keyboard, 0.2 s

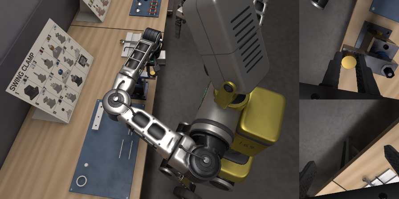R 150 664 765, 0 100 0, -65 0 -76, 110. L -5 742 570, 0 100 0, -100 0 3, 24. Base. Camera 898, -2 87 50, 100 2 0

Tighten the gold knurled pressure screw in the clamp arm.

L> z12
